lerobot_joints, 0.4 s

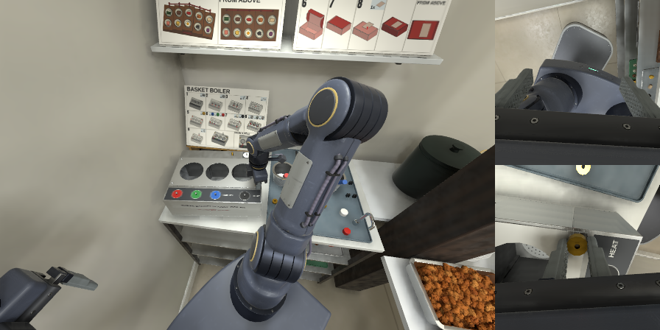R joints 56 7 23 121 -29 44 112, 294 -406 157, 0 -1 -100, -81 59 0, 23. L joints -42 -12 -4 113 -16 91 60, 251 156 381, 0 0 -100, 34 -94 0, 110. Torso joints 593. Base. Head -47 48. Camera 25 -58 765, 46 -49 -74, -73 -68 0
{"right_j1.pos": 56.4, "right_j2.pos": 7.5, "right_j3.pos": 22.9, "right_j4.pos": 121.4, "right_j5.pos": -29.2, "right_j6.pos": 43.8, "right_j7.pos": 112.0, "right_grip.pos": 21, "left_j1.pos": -41.9, "left_j2.pos": -11.5, "left_j3.pos": -3.7, "left_j4.pos": 113.3, "left_j5.pos": -16.4, "left_j6.pos": 90.8, "left_j7.pos": 59.7, "left_grip.pos": 100, "t1.pos": 592.7, "forward.pos": 0.0, "left.pos": 0.0, "turn_left.pos": 0.0, "pan.pos": -47.0, "tilt.pos": 48.1}

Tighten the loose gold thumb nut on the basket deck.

{"right_j1.pos": 57.2, "right_j2.pos": 7.6, "right_j3.pos": 23.9, "right_j4.pos": 121.4, "right_j5.pos": -29.5, "right_j6.pos": 44.0, "right_j7.pos": 106.8, "right_grip.pos": 33, "left_j1.pos": -41.9, "left_j2.pos": -11.5, "left_j3.pos": -3.7, "left_j4.pos": 113.2, "left_j5.pos": -16.4, "left_j6.pos": 90.8, "left_j7.pos": 59.7, "left_grip.pos": 100, "t1.pos": 592.4, "forward.pos": 0.1, "left.pos": -0.1, "turn_left.pos": 0.0, "pan.pos": -46.9, "tilt.pos": 48.1}
